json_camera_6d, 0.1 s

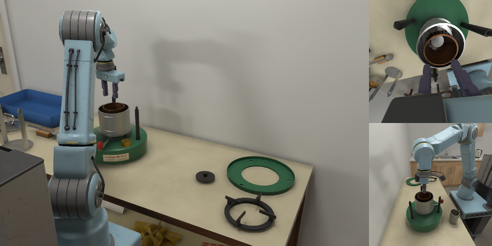R -285 -111 1304, -2 91 40, 83 23 -50, 38. Camera 668, 1 -91 -41
{"arm": {"position": [-0.285, -0.111, 1.304], "rotation": [0.553, -0.329, 0.766, 0.833, 0.235, -0.501], "gripper": 0.038}}

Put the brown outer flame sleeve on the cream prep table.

{"arm": {"position": [-0.280, -0.112, 1.308], "rotation": [0.554, -0.333, 0.763, 0.833, 0.236, -0.501], "gripper": 0.038}}
